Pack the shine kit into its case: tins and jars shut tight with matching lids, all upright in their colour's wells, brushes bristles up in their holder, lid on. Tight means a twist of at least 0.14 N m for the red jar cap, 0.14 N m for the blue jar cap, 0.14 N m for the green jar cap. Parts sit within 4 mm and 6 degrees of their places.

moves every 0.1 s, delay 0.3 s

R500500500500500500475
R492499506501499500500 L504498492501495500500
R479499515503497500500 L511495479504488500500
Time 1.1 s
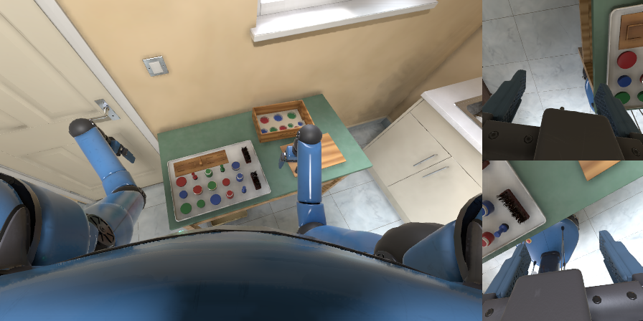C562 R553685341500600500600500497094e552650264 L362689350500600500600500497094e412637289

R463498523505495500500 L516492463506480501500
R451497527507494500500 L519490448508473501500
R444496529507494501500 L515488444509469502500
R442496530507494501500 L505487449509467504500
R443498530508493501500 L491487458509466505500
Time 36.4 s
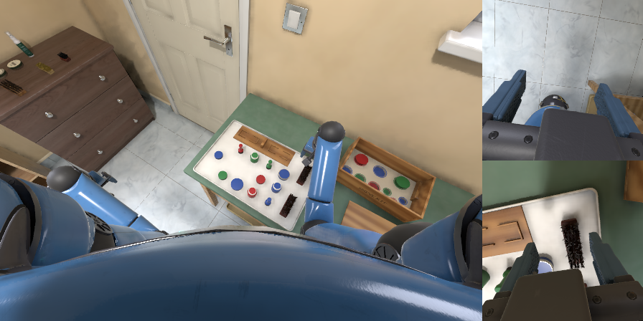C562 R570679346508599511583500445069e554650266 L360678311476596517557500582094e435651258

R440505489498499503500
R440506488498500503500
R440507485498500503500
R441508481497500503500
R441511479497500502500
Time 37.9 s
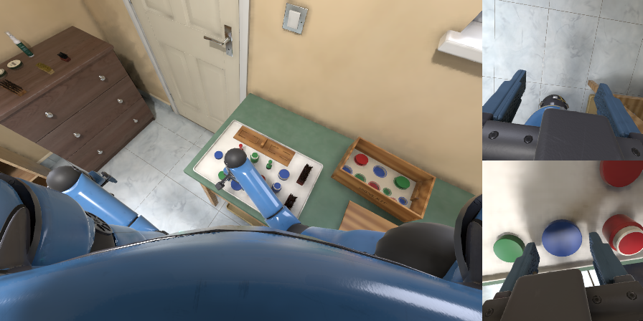C562 R493698326500600500584500445069e540650262 L360678311476596517557500582094e435651258

R500507500
R500513500
R500513500
R500509500
R500504499
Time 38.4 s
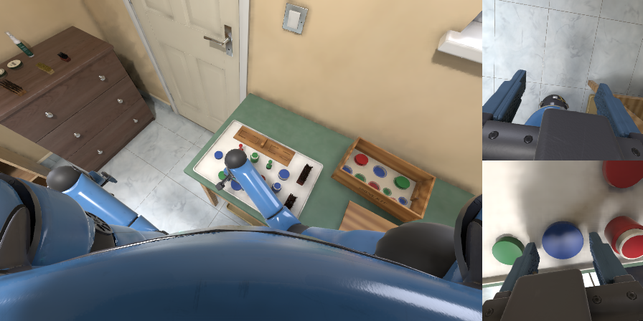C562 R493700326500600500584500445069e541650262 L360678311476596517557500582094e435651258

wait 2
R500500500500500500460
R500500500500500500460
R500500500500500500460
hold
R500500500500500500460
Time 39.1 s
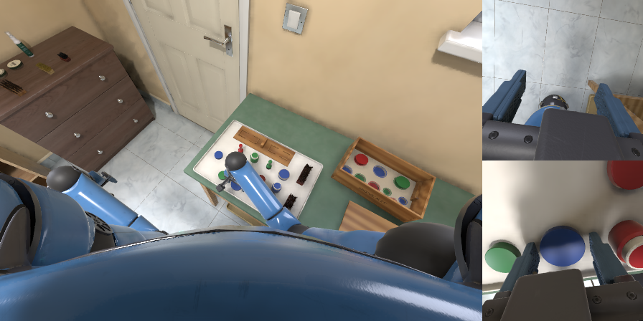C562 R493703326500600500584500445069e541650262 L360678311476596517557500582094e435651258

R500500500500500500490
R500500500500500500490
R500500500500500500490
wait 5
R500486500
R503471501
R515463505
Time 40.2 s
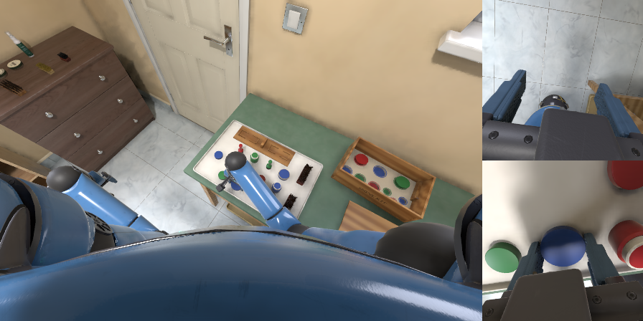C562 R493703326500600500584500445057e541650262 L360678311476596517557500582094e435651258

R529462508
R541468512502500501500
R548478516505500502500
R553488517505500501500
R555497515
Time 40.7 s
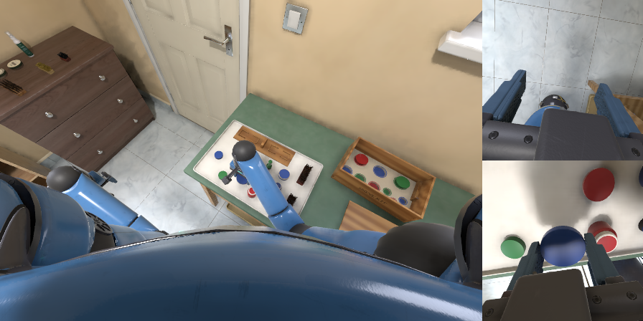C562 R502686328499600501584501445057e542650263 L360678311476596517557500582094e435651258

R556507511498500498500
R555515508495500497500
R549519506496500498500
R541518504497499498500
R529513502
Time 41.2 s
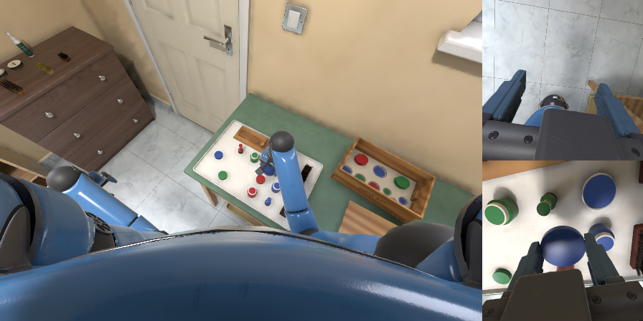C562 R531684336498600503584504446057e548651260 L360678311476596517557500582094e435651258

R516508502500500499500
R507504501
R502501500
hold
hold
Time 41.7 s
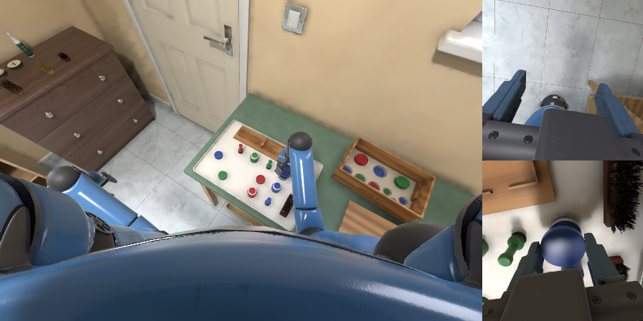C562 R547691338500600500584500446057e551651260 L360678311476596517557500582094e435651258

R500510500
R500520499
R500519499
R500513500
R500510500
R500509499
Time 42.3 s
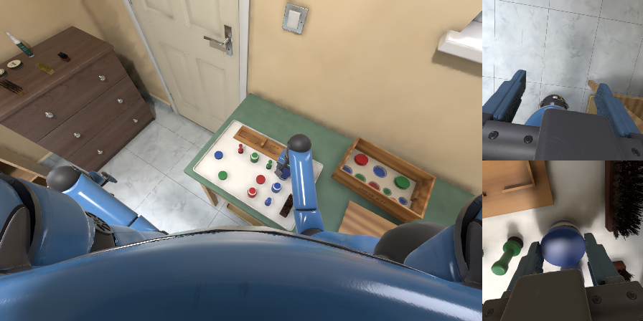C562 R547696337500600500584500446057e551651259 L360678311476596517557500582094e435651258

R500506499
hold
hold
R501490499
R503473500500500500500
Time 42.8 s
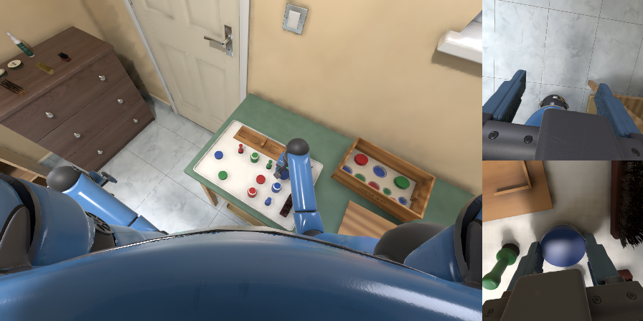C562 R548700338500600501584500446057e551651259 L360678311476596517557500582094e435651258

R509457504504500500500
R518452506506500500500
R535462509506501499500
R551476512505501498500
R559485513504501498500
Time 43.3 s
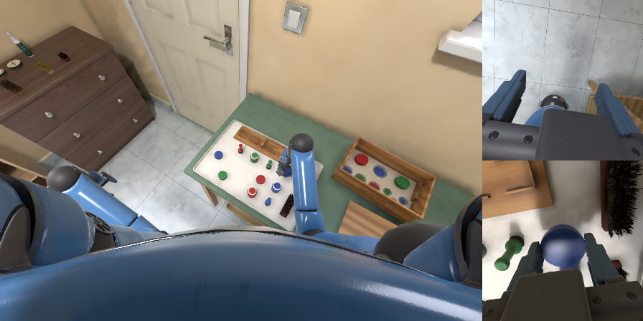C563 R549689338500600503584502446057e551651259 L360678311476596517557500582094e435651257

R560489513502501498500
R561492511500500497500
R561495508499500497500
R562497506498501498500
R564498504496501500500
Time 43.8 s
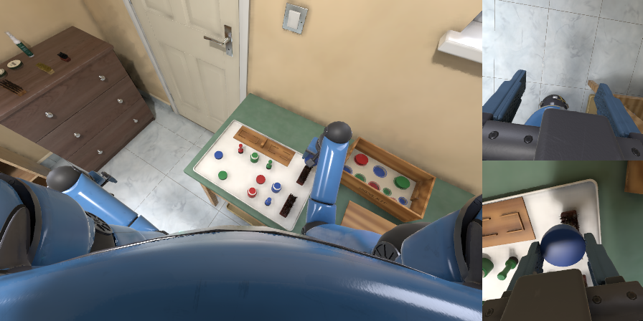C562 R576676344502599511583505445057e556649266 L360678311476596517557500582094e435651258

R564499502495501501500
R563500500495501501500
R563500496495500502500
R562500493496500502500
R561500492
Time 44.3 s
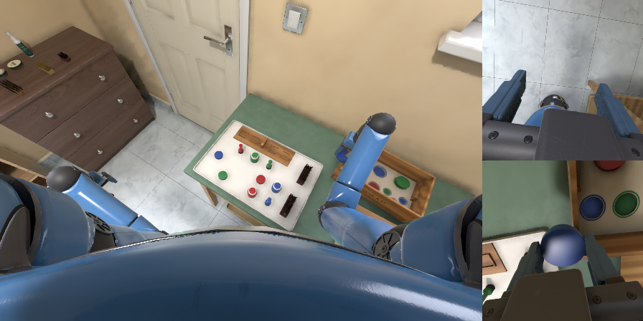C562 R610674347502600506583501444057e571644279 L360678311476596517557500582094e435651258

R559500492
R555500491500501499500
R548500491
R535500494
R521499497
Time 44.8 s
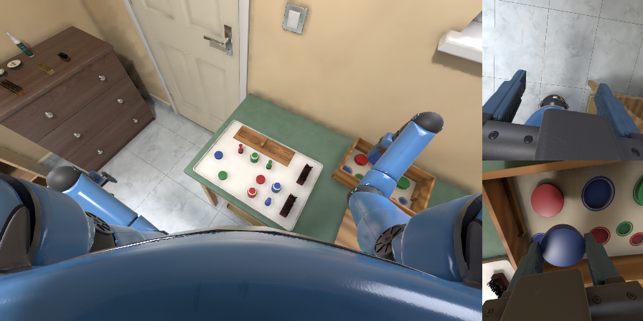C562 R644674343499600500583501444057e590633287 L360678311476596517557500582094e435651258

R509499499
hold
hold
hold
hold
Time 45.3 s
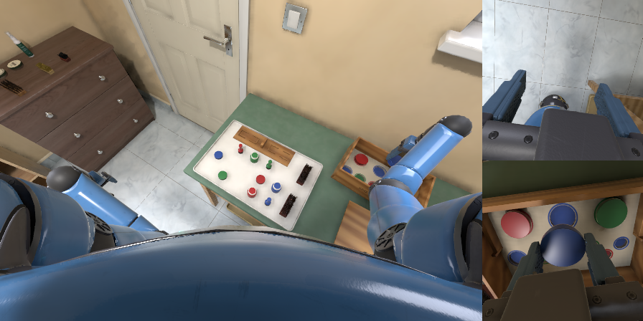C562 R660674341500600500582500443057e600625289 L360678311476596517557500582094e435651258

R501511500
R501523500
R501530500
R501532500
R500530500
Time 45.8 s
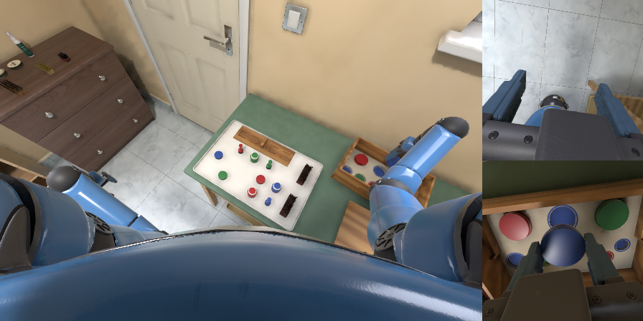C562 R661678341500600500582500443057e600625289 L360678311476596517557500582094e435651258

R499525501
R499517501
R499509500
R500504499
hold
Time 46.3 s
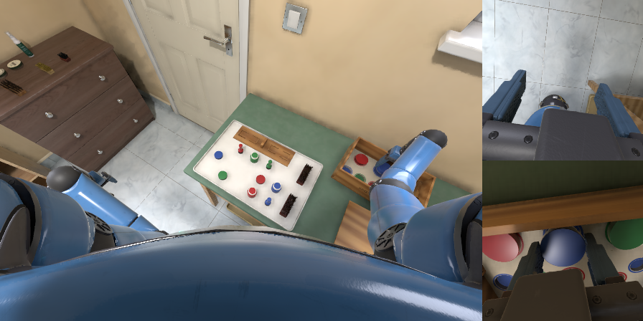C562 R661694341500600500582500443057e600625289 L360678311476596517557500582094e435651258

R500499500
hold
hold
hold
R500502500
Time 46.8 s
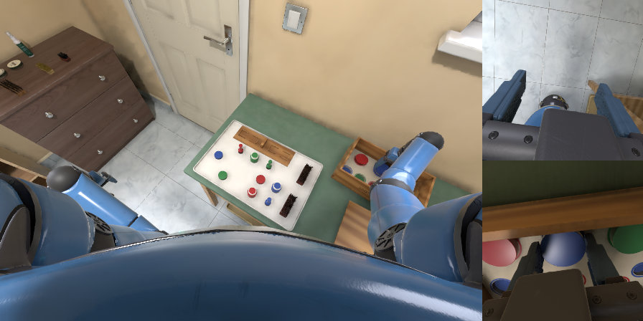C562 R661695341500600500582500443057e600625289 L360678311476596517557500582094e435651258

R500504500
R500504499
R500504499
hold
hold
hold
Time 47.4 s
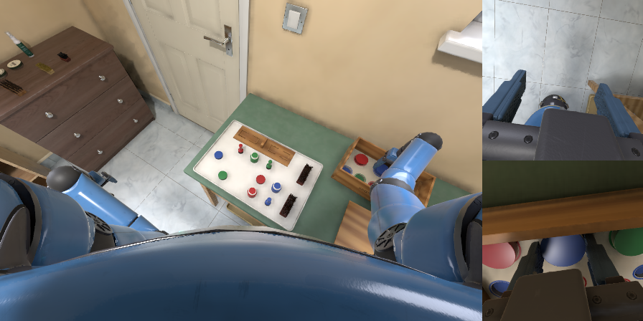C562 R661697341500600500582500443057e601625289 L360678311476596517557500582094e435651258

hold
R501502500
R501505500500500500514
R500503500500500500509
hold
hold
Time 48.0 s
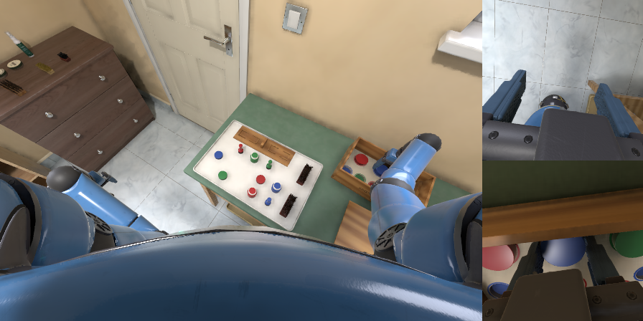C562 R661698341500600500582500443057e601624290 L360678311476596517557500582094e435651258

R500498500
R500485499
R499470499
R493459501500497500500
R483457504499493500500
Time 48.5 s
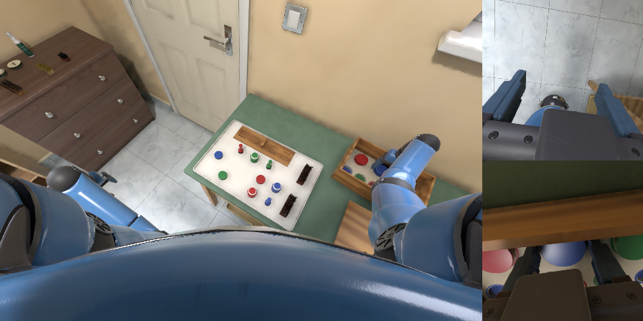C562 R661699341500600500582500443066e601624290 L360678311476596517557500582094e435651258

R466470507499485500500
R450485511500478501488
R441495512500474501500
R439498512499473500500
R438500510499473500500
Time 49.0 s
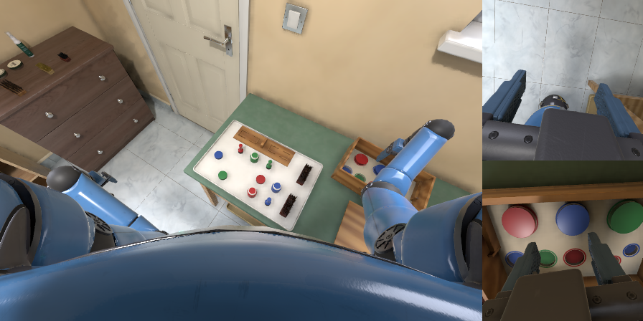C562 R653680342501600500589499454066e594630288 L360678311476596517557500582094e435651258

R439501507500472501500
R439501504501472500500
R439501502502472499500
R439501501502472499500
R438501500502472499500
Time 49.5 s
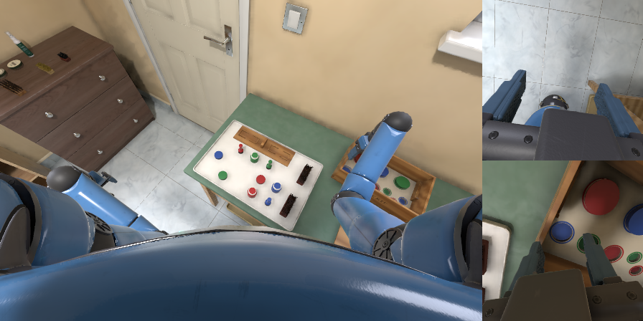C562 R620678348501600500600499503054e576640284 L360678311476596517557500582094e435651258

R438503498502471499500
R439505495502471500500
R440506493501472500500
R439506491500471500500
R438505489499470500500
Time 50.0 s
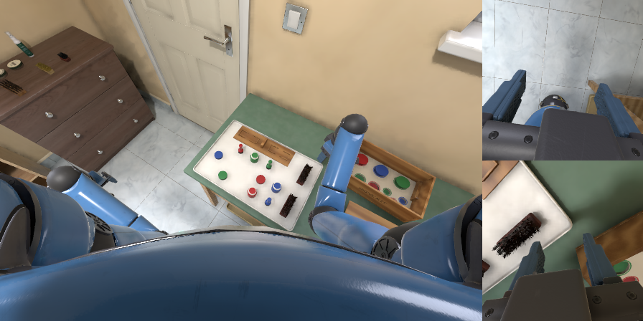C562 R586679348503600505584495554054e560647274 L360678311476596517557500582094e435651258

R439505487499470500500
R440505486499470500500
R440506484498469500500
R442509481497469500500
R446513479497470500500
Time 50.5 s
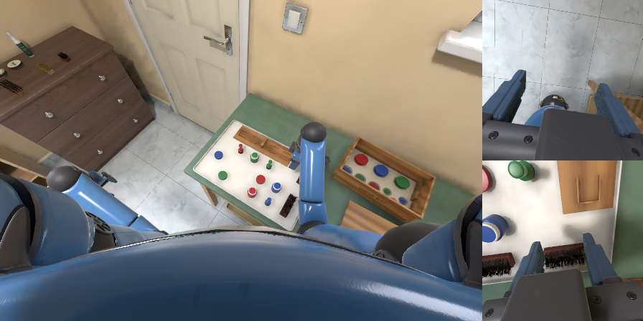C562 R553682343501600506543494590054e552650264 L360678311476596517557500582094e435651258

R458522483497476500500
R472528489497483500500
R486526494498491500500
R496518497
R500509499
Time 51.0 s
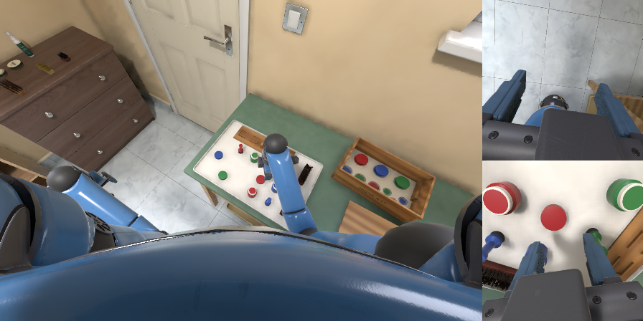C562 R523688334500600502490498599054e548651259 L360678311476596517557500582094e435651258

hold
hold
hold
hold
R500508500
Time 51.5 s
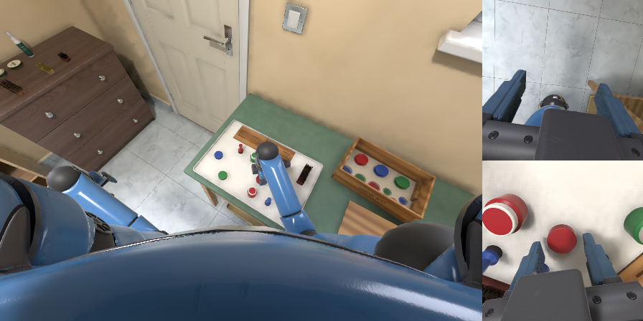C562 R520697332500600500482500598054e548651258 L360678311476596517557500582094e435651258

R501515500
R501514499
R501509499
R501505500
hold
hold
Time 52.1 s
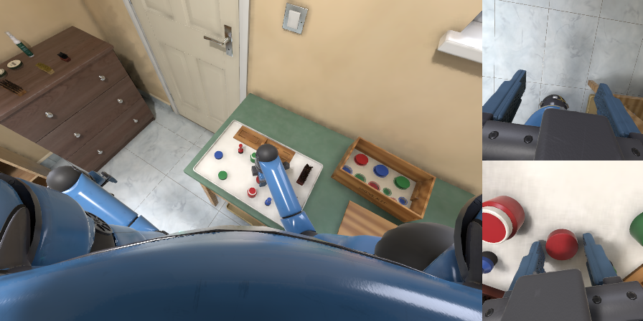C562 R520701332500600500482500598054e548651257 L360678311476596517557500582094e435651258

R500499500500500500460
R500500500500500500460
R500500500500500500460
R500500499500500500460
R500499500500500500490
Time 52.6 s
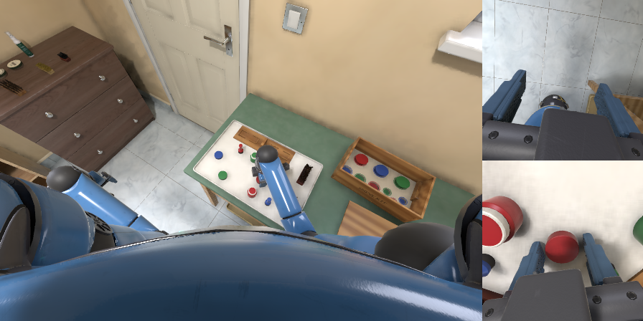C562 R520703332500600500482500598052e548651257 L360678311476596517557500582094e435651258

R500499500500500500490
R500500500500500500490
hold
hold
hold
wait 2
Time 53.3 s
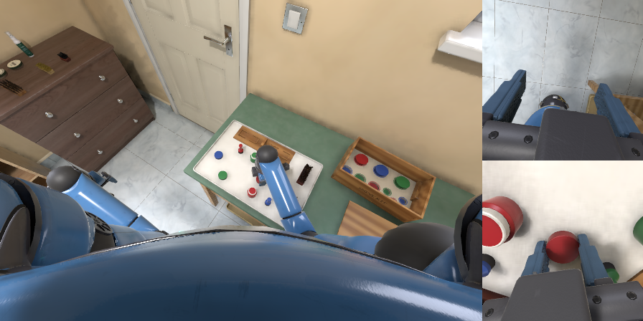C562 R520703332500600500482500598042e548651257 L360678311476596517557500582094e435651258

R500485500500499500500
R499470499500497500500
R497468496500488500500
R494472492500477500500
R492481488500466500500
R490491484500458500500
R489495483500455500500
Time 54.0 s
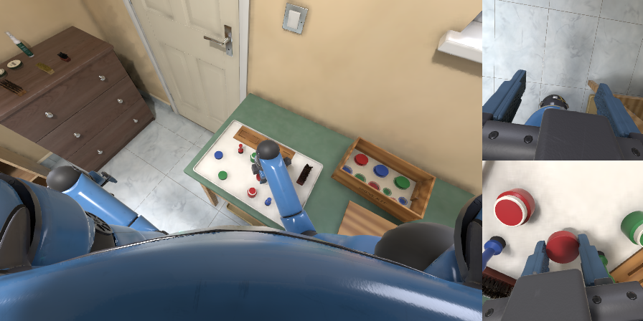C562 R519691330500600500469500595042e548651258 L360678311476596517557500582094e435651258

R489496484500454500500
R489496485501454501500
R490496485501455501500
R491497486502459500500
R491497488502465500500
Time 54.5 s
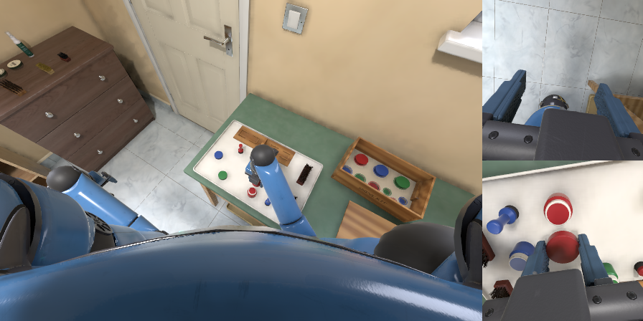C562 R514686322500600501409499542042e548651254 L360678311476596517557500582094e435651258

R494498491501475500500
R497499495500485500500
R499500498500493500500
hold
hold
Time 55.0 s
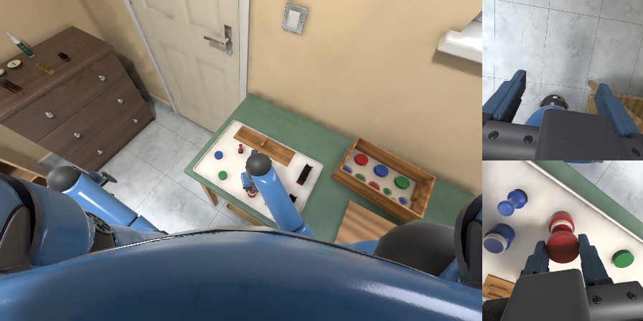C562 R509685316498600503402499479042e550652250 L360678311476596517557500582094e435651258

R501509500498500499500
R501517499497500498500
R500517500498500499500
R500513500
R501510500
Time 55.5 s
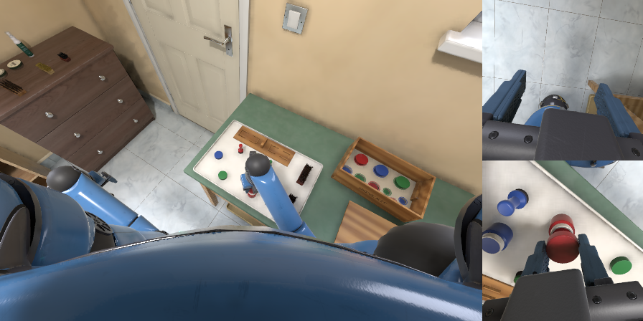C562 R509688315499600501403500475042e550652250 L360678311476596517557500582094e435651258

R501507500
R500504500
hold
hold
R500503500500525500500
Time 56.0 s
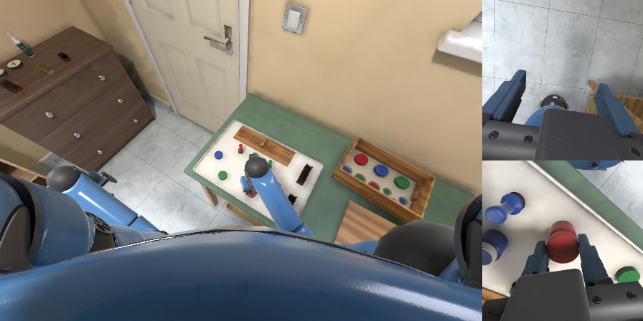C562 R509694316500600500403500475042e551652249 L360678311476596517557500582094e435651258

R501504500500549500500
R501504500500556500500
R501504500500557500500
R501504500500557500500
R500504500500557500500
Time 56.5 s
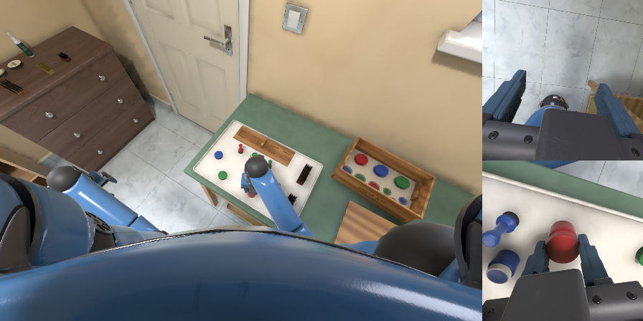C562 R509694316500600500402500522042e551652249 L360678311476596517557500582094e435651258

R500504500500558500500
R500504500500558500500
R500504499500557500500
R500505499500557500500
R500505499500558500500
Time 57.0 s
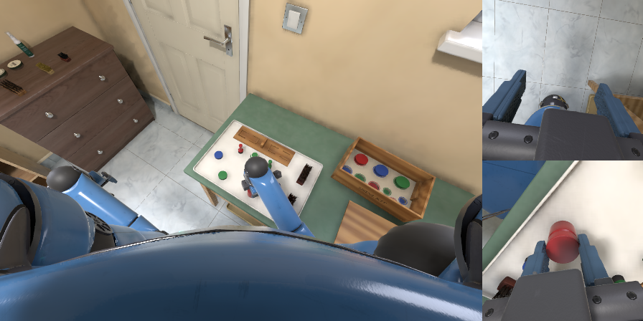C562 R510694316500600500474500597042e551652249 L360678311476596517557500582094e435651258

R500504500500558500500
R500505500500557500500
R500505500500557500500
R500505500500558500500
R500505500500558500500
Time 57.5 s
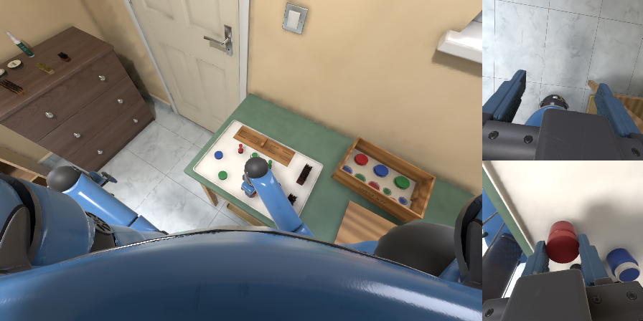C562 R510694315500600500574500567042e551652249 L360678311476596517557500582094e435651258

R500505500500557500500
R500505500500557500500
R500505500500558500500
R500505500500558500500 L502500502500500499472
R500505500500557500500 L512502511503500496500
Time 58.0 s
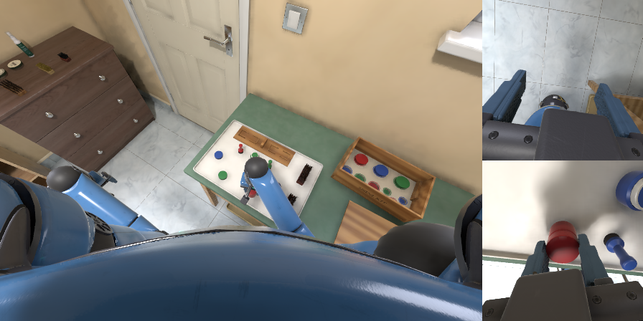C562 R509694315500600500594500466042e551652249 L360678311476596517557500582094e435651258

R500505500500557500500 L524504522505499492500
R500505500500558500500 L538505533508498486500
R500505500500558500500 L550506541510498482500
R501504500500557500500 L556506542509498479500
R501501500500552500500 L560506539508498478500
